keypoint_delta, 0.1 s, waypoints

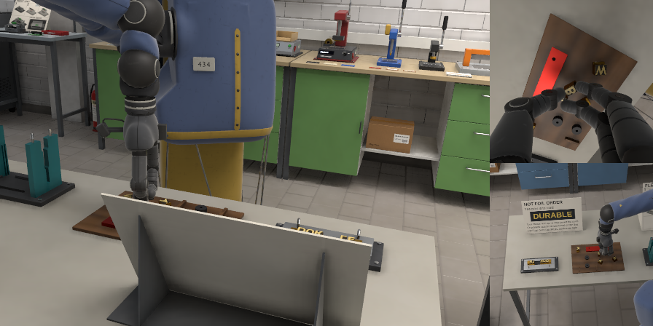R -192 418 920, 1 100 0, -7 0 100, 4, tips 0 -22 176, 15 16 178, -15 -7 163. Base. Camera 1358, 2 35 94, 100 -4 0

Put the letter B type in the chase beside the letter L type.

R541490489496500506500500498t500502500i500496499m500500501 B500500500
